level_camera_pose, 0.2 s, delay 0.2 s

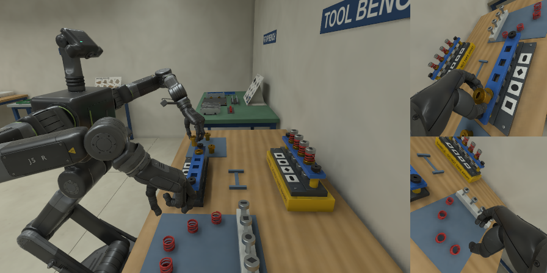R -93 339 438, 0 100 0, 98 0 22, 44, tips 15 17 124, 24 76 125, 7 76 125, -10 41 67, -21 40 59. L -65 364 968, 0 100 1, -75 -1 66, 32, tips 15 -24 124, 24 -70 125, 7 -71 125, -10 -43 56, -22 -42 51. Base. Camera 1359, -1 35 94, 100 4 0
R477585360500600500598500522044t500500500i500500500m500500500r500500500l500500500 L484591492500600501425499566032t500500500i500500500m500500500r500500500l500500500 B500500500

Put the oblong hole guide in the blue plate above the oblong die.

R477585359500600500597500522044l500500499 L484591466501600501421500561017t502474492i498515496m500513496l501501501
